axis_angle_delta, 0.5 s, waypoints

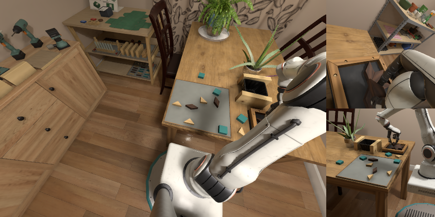R 449 -353 84, -1 2 -100, -77 -64 0, 14, tips 22 42 176, 22 90 178, 10 64 90, -14 60 80, -31 59 72. Base. Camera 7 174 669, 50 14 -85, 27 -96 0

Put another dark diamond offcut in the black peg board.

position: 1.4 -7.0 -1.4; rotation: -0.20 0.00 0.98 5.0; gripper: 0.0; thumb: 0.2 1.9 -0.5; index: 0.3 -2.0 -0.6; middle: 0.0 0.0 0.0; ring: 0.0 0.0 0.0; little: 0.1 -0.1 0.0
base: 0.0 0.0 0.0
